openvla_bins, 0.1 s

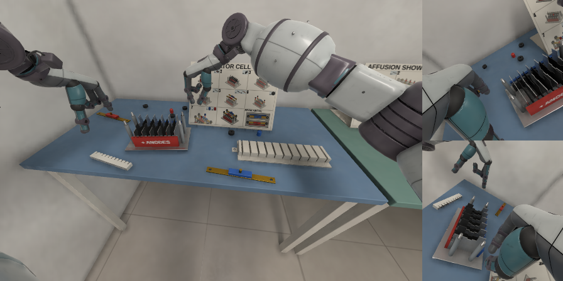R -59 -162 560, -12 77 63, -97 -22 9, 0, tips 21 45 153, 25 72 155, 9 54 93. L -379 -83 472, 0 77 64, 1 64 -77, 81, tips 21 11 153, 22 -126 154, 8 -55 93. Camera 417, 0 -76 -65

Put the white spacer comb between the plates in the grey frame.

128 128 128 128 128 128 0 128 128 128 128 128 128 128 128 128 127 135 128 128 134 133 140 128 125 128 128 131 128 128 128 128
